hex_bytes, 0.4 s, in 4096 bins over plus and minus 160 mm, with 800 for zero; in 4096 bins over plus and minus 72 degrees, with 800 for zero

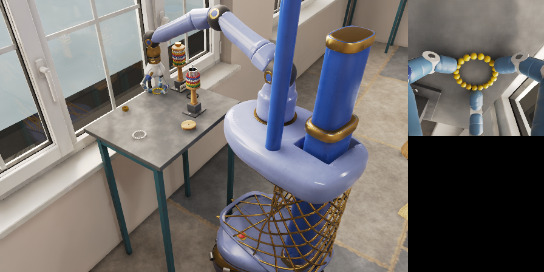R -235 804 1434, 0 100 0, -74 0 67, 50, tips 0 -33 135, 28 16 135, -28 16 134. Base. Camera 1609, -1 60 80, 100 2 0

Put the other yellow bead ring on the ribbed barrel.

8008017C3800800800C16800800800800800800800800800800800800
